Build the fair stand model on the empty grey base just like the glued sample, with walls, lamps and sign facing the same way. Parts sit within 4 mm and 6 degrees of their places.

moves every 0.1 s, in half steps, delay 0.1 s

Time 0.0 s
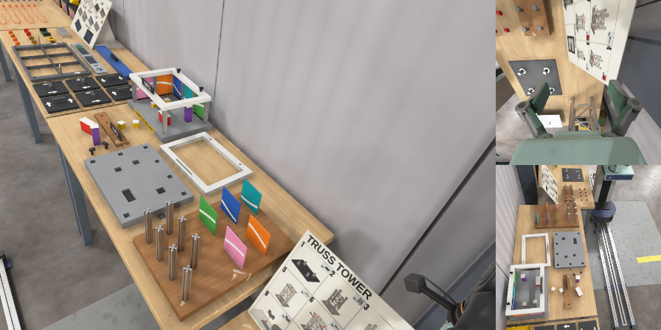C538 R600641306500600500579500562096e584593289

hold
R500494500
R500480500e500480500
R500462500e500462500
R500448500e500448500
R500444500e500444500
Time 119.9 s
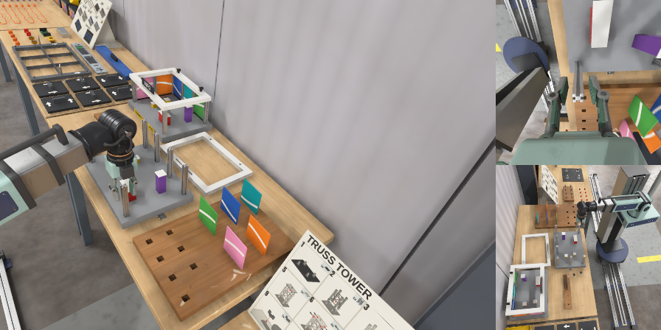C538 R437679425500600500578500562037e422625405

R507408498
R516404494500500500488
R541426485
R568454476
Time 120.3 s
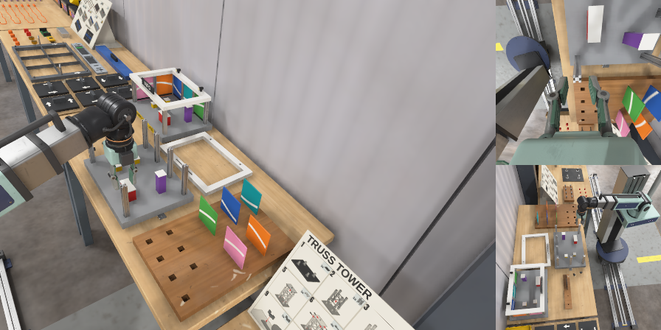C538 R438665424500600500578500562037e423614405

R597482466
R613498460
R620506456
R622508456
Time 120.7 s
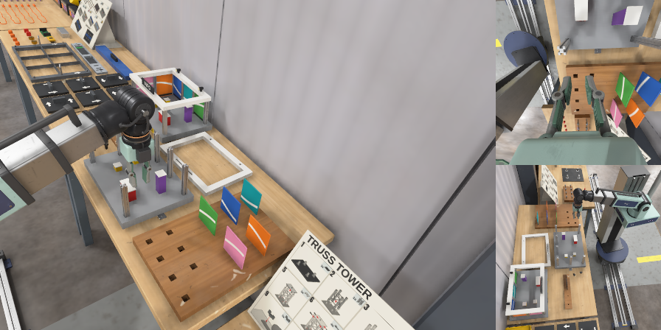C538 R453659419500600500578500562025e436609402

R622508456
R622508456
R622508456
R622508456
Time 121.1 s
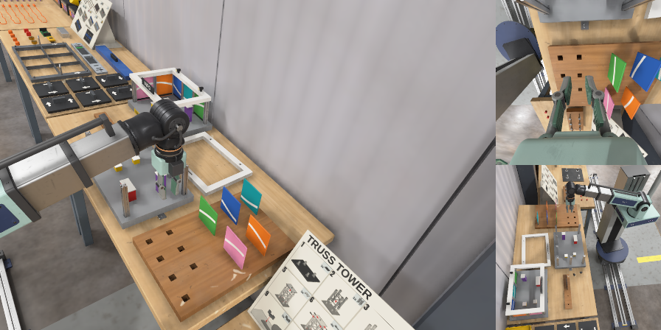C538 R474661412499600501578500562025e455610396

R622508456
R622508456
R622508456
R620510456
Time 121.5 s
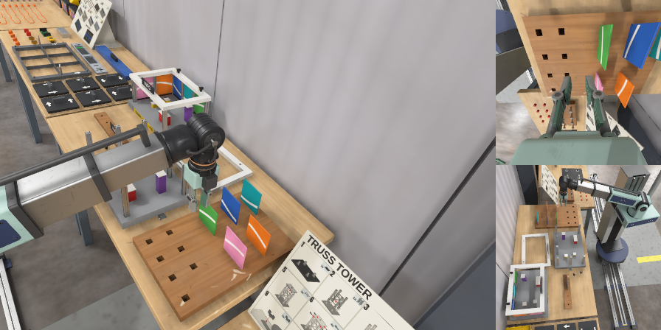C538 R495662404499600500578500562025e475611391

R613516460
R600524463
R572540475
R543550484
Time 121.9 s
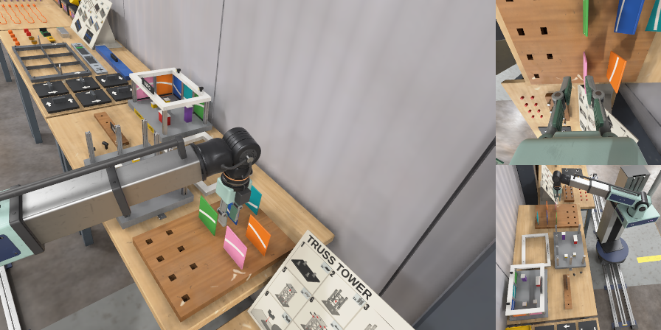C538 R515665397499600500578500562025e493612386

R518546494
R507532498
hold
hold
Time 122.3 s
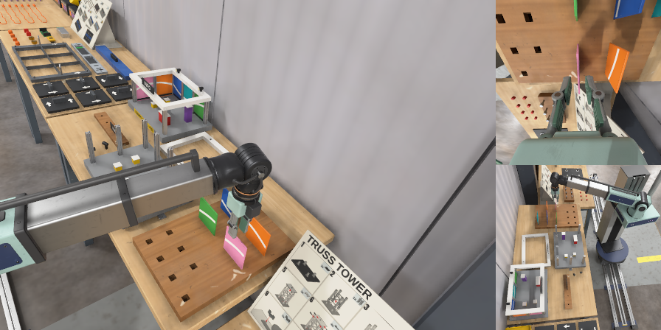C538 R521672395500600500578500562025e499619385

hold
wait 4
R500520500
R500540502
R500558502
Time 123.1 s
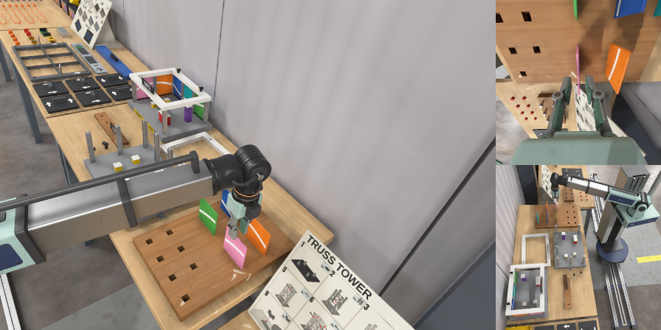C538 R521674395500600500578500562025e498620384

R500562500
R500550500
R500532500
R500514500
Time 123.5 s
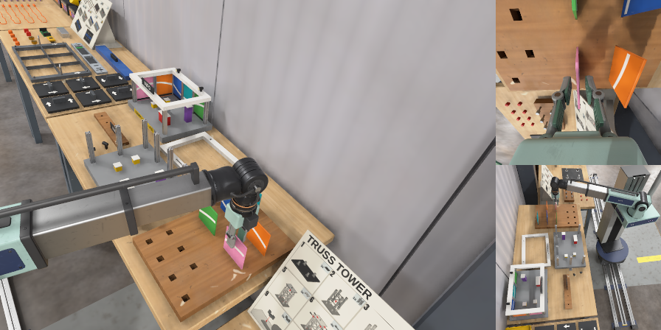C538 R521684395500600500578500562025e498629385

hold
hold
R500500500500500500476
hold
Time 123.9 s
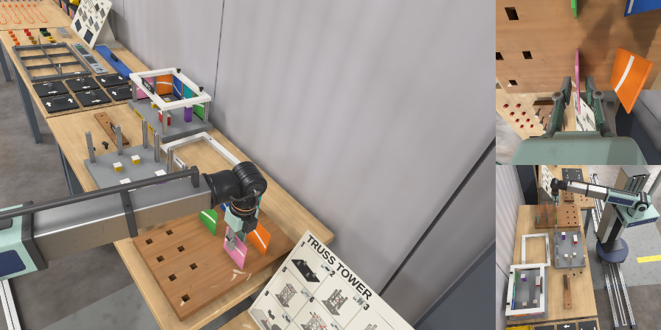C538 R521685395500600500578500562025e498630384

hold
hold
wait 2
R500496500
R500490500
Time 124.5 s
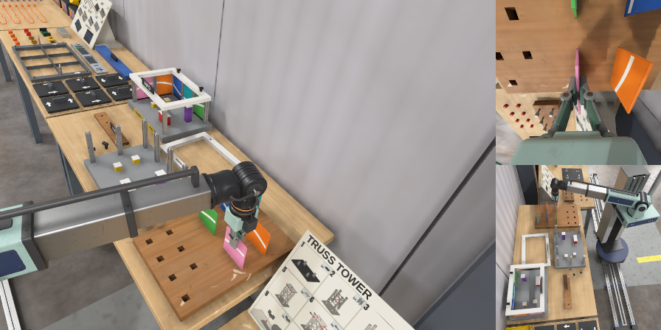C538 R521685395500600500578500562003e498630385

R500478500
R500464500
R500458500
R500462500
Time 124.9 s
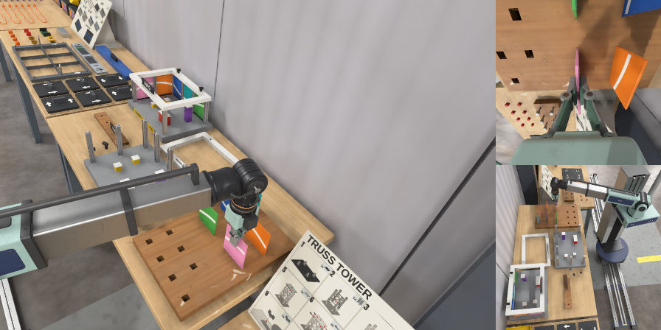C538 R521682395500600500578500562003e498627385

R500474500
R500484500
hold
hold
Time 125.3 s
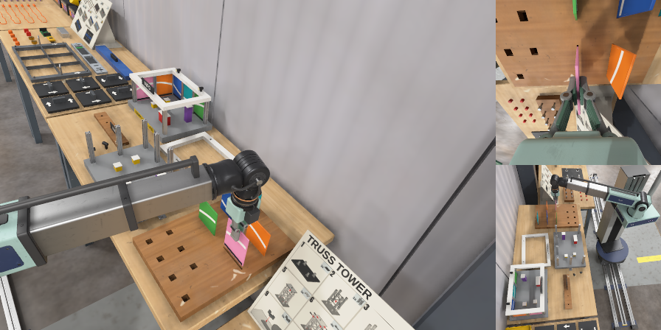C538 R521677395500600500578500562003e498623385

hold
R468492519500490500500
R435482537500478500500
R403472558500468500500
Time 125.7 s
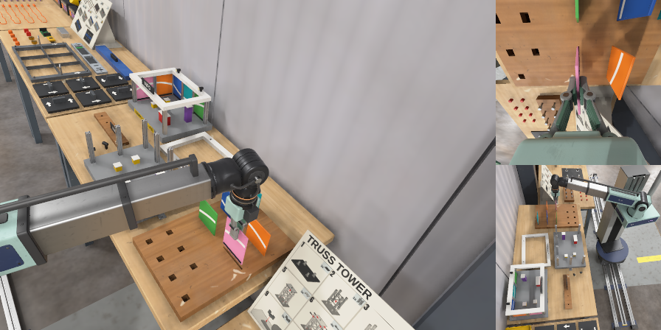C538 R516675398500600500575500566003e494622387

R391468566500464500500
R386468570500462500500
R385468572500460500500
R385468574500460500500
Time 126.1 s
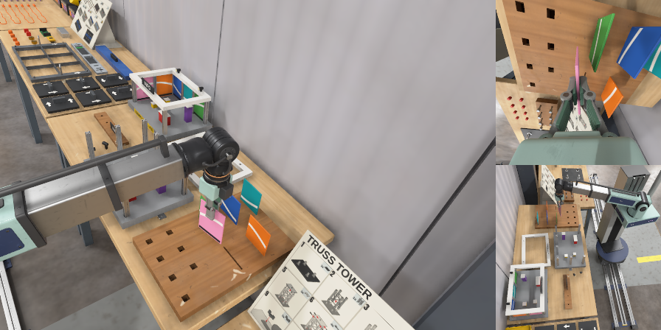C538 R500670408500600500561500579003e481618394

R389468575500460502500
R388466577500460502500
R390468578501460502500
R389468580502460500500
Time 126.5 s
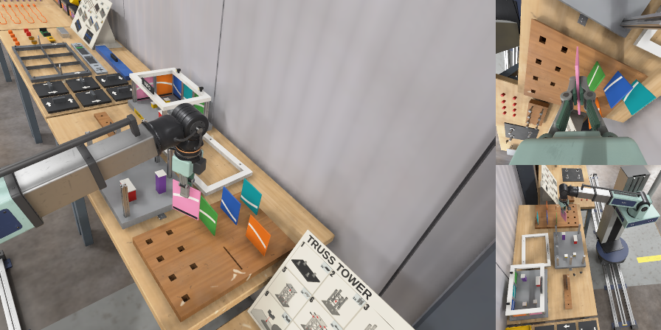C538 R480665421500600499540500592003e463613404

R391466580502460500500
R391466582500460500500
R394468585500460502500
R394468587500460502500
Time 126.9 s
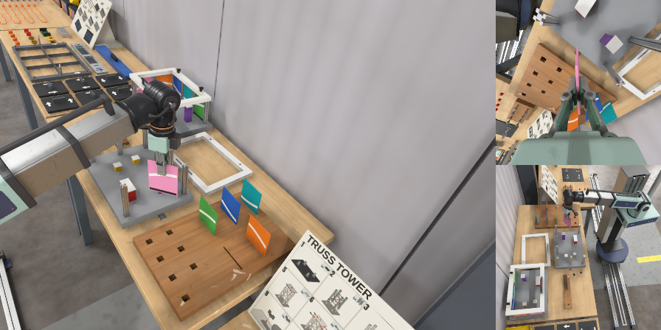C538 R461659435501600500517500599003e446609416

R396468587501460502500
R396468587502460500500
R398466588502462500500
R399466590500462502500
